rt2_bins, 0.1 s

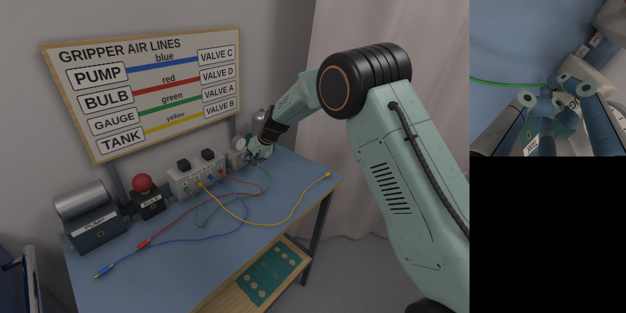R 538 -344 47, 44 -9 -89, 87 -19 45, 15, tips 0 28 102, 9 3 146, -9 3 146. Base. Camera 142 269 564, 51 -66 -55, -80 -60 -3

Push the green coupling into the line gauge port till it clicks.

0 128 128 128 128 128 128 255 128 128 128 128 128 128 128 128 128 128 128 128
